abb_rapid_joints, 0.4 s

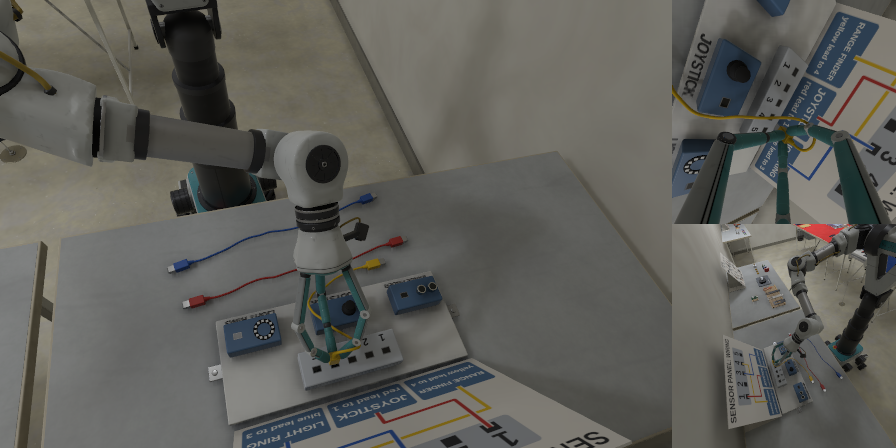R joints 80 12 -110 89 36 -74 105, 729 43 897, 65 -10 -75, 74 -12 66, 7, tips 0 -5 197, 12 4 199, -11 4 199. Torso joints 402. Camera 850 -62 1503, -46 28 -84, 39 92 9
MoveAbsJ [80.4,12.1,-109.7,88.6,35.6,-73.5,104.8], vmax, fine, tool0;
g_MoveTo 6.7;
Set_thumb [0.0,-4.7,196.6];
Set_index [11.9,4.0,198.6];
Set_middle [-11.3,4.2,198.8];
Set_torso [402.1];

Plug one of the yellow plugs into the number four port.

MoveAbsJ [79.6,11.2,-110.1,87.0,34.6,-72.6,105.5], vmax, fine, tool0;
g_MoveTo 11.0;
Set_thumb [0.0,7.1,192.1];
Set_index [-12.3,-6.8,188.3];
Set_middle [13.0,-7.6,188.3];
